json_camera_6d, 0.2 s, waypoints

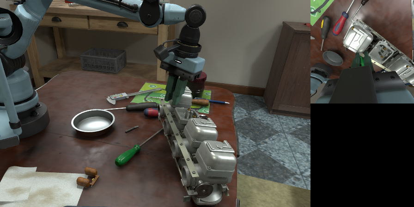R 48 -15 633, -20 86 46, 80 42 -43, 14. Camera 424, 3 -88 -48
{"arm": {"position": [0.048, -0.015, 0.633], "rotation": [0.565, -0.284, 0.775, 0.800, 0.417, -0.431], "gripper": 0.014}}

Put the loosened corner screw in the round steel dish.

{"arm": {"position": [0.049, -0.016, 0.636], "rotation": [0.565, -0.284, 0.775, 0.800, 0.417, -0.430], "gripper": 0.014}}
